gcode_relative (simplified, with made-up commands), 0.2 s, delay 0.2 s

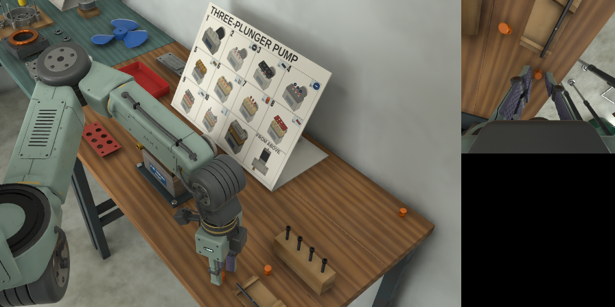R 526 -58 36, 0 0 -100, -86 -51 0, 26. Base. Camera 258 -492 826, 41 60 -69, 82 -57 -1

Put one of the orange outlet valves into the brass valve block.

G4 P0
